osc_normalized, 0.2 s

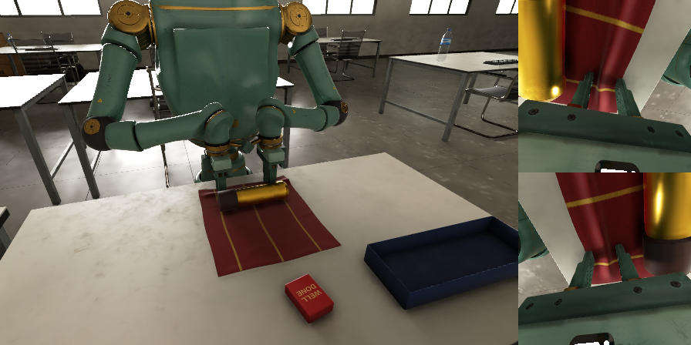R 324 -71 14, 0 0 -100, 100 0 0, 35. L 324 78 13, -1 0 -100, -100 0 1, 35. Base. Camera 1029 -187 461, -83 27 -48, 31 95 0

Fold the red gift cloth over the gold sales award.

[0.009, 0.005, 0.000, -0.001, -0.007, 0.001, 0.45, 0.014, 0.001, 0.000, -0.004, -0.011, -0.001, 0.45, 0.000, 0.000, 0.000]
